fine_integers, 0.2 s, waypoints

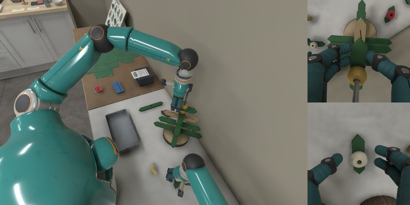R 379 -183 891, -3 5 -100, -64 76 6, 52, tips 0 -35 145, 12 34 147, -12 34 146. L 505 45 1105, -2 -2 -100, 76 64 -3, 20, tips 0 19 145, 12 -18 146, -12 -19 146. Base. Camera 181 -255 1646, 35 52 -78, 85 -53 2
37924,-18333,89102,10743,-29338,-892,5192,0,-3535,14526,1151,3371,14668,-1152,3361,14640,50540,4487,110508,-13198,-28356,463,2023,0,1885,14483,1151,-1816,14630,-1152,-1879,14625,0,0,0

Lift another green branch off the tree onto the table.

37917,-18330,89101,10746,-29338,-893,5219,0,-3572,14533,1152,3409,14674,-1151,3399,14645,50551,4425,112711,-13206,-28368,466,552,0,-59,13627,1152,-192,14044,-1152,-386,14120,7,-4,0
